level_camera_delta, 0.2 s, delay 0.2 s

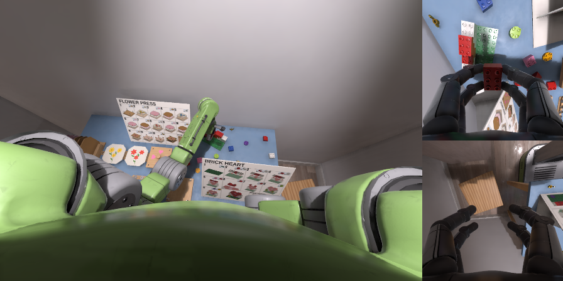R 592 634 -52, 0 100 -1, -99 0 17, 57, tips 18 -36 147, 18 37 146, -18 36 146, -18 -37 146. L -16 744 380, -1 100 0, -40 0 -92, 27, tips 19 21 146, 18 -22 146, -18 -21 146, -18 22 146. Base. Camera 1666, 0 91 42, 100 0 0

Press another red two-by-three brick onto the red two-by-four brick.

R500500501500500500501t500501500i500500500m500500500r500499500 L523542571501515498485t500491497i500513496m500512496r500488496 B500500500
